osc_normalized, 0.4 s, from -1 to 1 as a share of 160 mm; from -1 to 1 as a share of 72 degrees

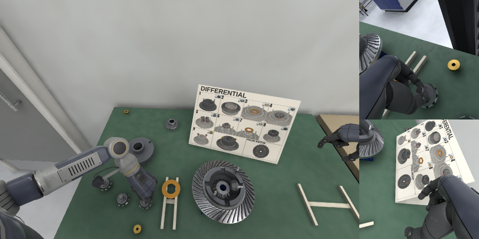R 433 -500 221, 2 3 -100, 63 78 3, 38, tips 15 10 124, 15 83 125, 6 44 74, -10 40 66, -21 39 60. L 297 148 50, -12 7 -99, 50 87 0, 0, tips 15 -37 124, 16 -61 125, 6 -44 66, -10 -41 59, -21 -40 54. Base. Camera 112 3 710, 67 4 -74, 5 -100 0

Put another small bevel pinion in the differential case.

[0.016, 0.582, 0.123, 0.141, -0.088, 0.051, 0.21, 0.000, 0.000, 0.000, 0.000, 0.000, 0.000, 0.000, 0.000, 0.000, 0.000, 0.000, 0.000, 0.000, 0.000, 0.000, 0.055, -0.090, 0.439, -0.008, 0.041, 0.071, 0.99, 0.000, 0.000, 0.000, 0.000, 0.000, 0.000, 0.001, -0.007, -0.013, -0.006, -0.005, -0.004, -0.002, -0.006, -0.014, 0.000, 0.000, 0.000]
